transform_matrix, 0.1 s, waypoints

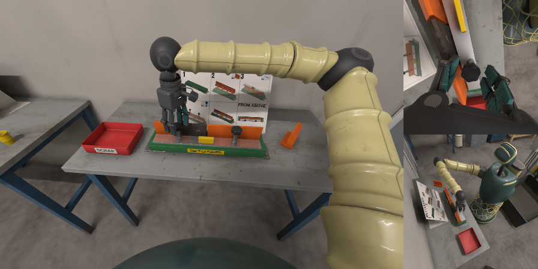R 576 39 945, 0 0 -100, -76 65 0, 57. Camera 134 -9 1284, 74 -7 -67, -10 -99 0
matrix: -0.648 -0.761 0.003 0.576 -0.761 0.648 -0.001 0.039 -0.001 -0.003 -1.000 0.945; gripper: 0.057

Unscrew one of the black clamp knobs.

matrix: -0.927 -0.376 0.002 0.576 -0.376 0.927 -0.001 0.039 -0.002 -0.002 -1.000 0.943
